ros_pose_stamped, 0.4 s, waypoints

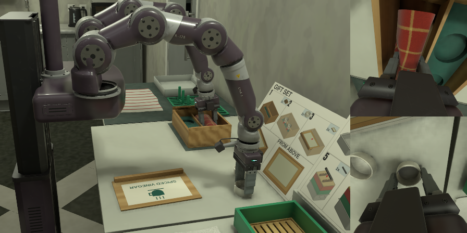R 496 -255 880, 0 0 -100, 1 -100 0, 60. L 535 216 898, 13 0 -99, -99 -2 -13, 46. Base. Camera 30 -1201 1486, 23 91 -35, 97 -24 2
right_pose: {position: {x: 0.4962, y: -0.2552, z: 0.8802}, orientation: {x: 1.000, y: 0.004, z: -0.001, w: 0.002}}
right_gripper: {position: 0.0599}
left_pose: {position: {x: 0.5351, y: 0.2165, z: 0.8981}, orientation: {x: -0.712, y: 0.699, z: -0.046, w: 0.046}}
left_gripper: {position: 0.0465}
base: {forward: 0.0000, left: 0.0000, turn_left: 0.000}

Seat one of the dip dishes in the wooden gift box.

right_pose: {position: {x: 0.4955, y: -0.2548, z: 0.8765}, orientation: {x: 1.000, y: 0.004, z: -0.001, w: 0.001}}
right_gripper: {position: 0.0502}
left_pose: {position: {x: 0.5353, y: 0.2164, z: 0.8974}, orientation: {x: -0.712, y: 0.699, z: -0.046, w: 0.047}}
left_gripper: {position: 0.0359}
base: {forward: 0.0002, left: 0.0001, turn_left: 0.000}
